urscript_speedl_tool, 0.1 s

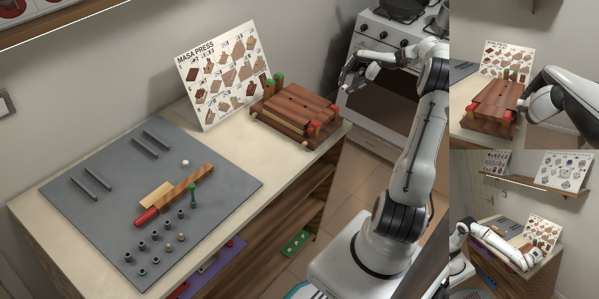R 453 899 1237, -52 84 -15, -63 -26 73, 5, tips 21 47 176, 22 83 178, 10 64 89, -15 61 80, -31 59 73. Base. Camera 1070, 0 71 71, 100 -1 0

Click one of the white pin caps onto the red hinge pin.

speedl(in_tool([-0.067, -0.045, 0.030, -0.43, 0.27, -0.51]), a=5)
rq_move(255)
set_thumb([0.000, 0.000, 0.000])
set_index([0.000, 0.000, 0.000])
set_middle([0.000, 0.000, 0.000])
set_ring([0.000, 0.000, 0.000])
set_little([0.000, 0.000, 0.000])
set_base([0.000, 0.000, 0.00])
